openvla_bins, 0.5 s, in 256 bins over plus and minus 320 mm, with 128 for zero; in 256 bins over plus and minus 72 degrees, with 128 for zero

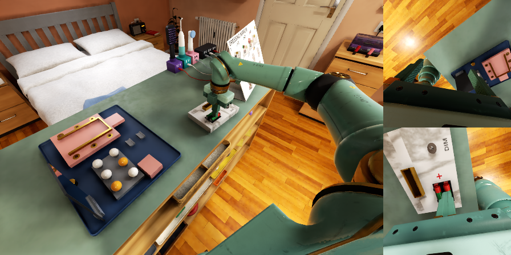R 99 -60 664, -1 67 74, 69 54 -48, 0. L -466 131 125, -1 68 73, 0 -73 68, 110. Base. Head -30 47. Camera 504, 0 -68 -73

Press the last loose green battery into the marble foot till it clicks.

120 121 112 127 128 127 0 128 128 128 128 128 128 255 128 128 128 128 128
